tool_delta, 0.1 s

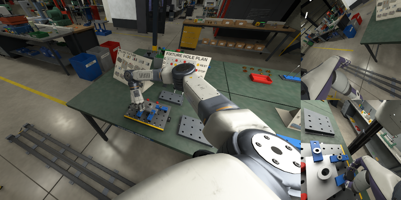R -67 540 442, 0 100 0, 33 0 -94, 27, tips 15 26 124, 24 69 125, 6 68 125, -10 40 63, -21 39 57. L -579 280 24, 0 100 0, 47 0 -88, 96, tips 15 12 123, 21 -106 124, 4 -106 125, -13 -107 122, -28 -104 102. Base. Head -28 47. Camera 1496, 0 73 69, 100 0 0

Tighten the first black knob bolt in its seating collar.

R500500500500500519485t502524492i498486496m500487494r500500498l501500498 L500500500 B500500500
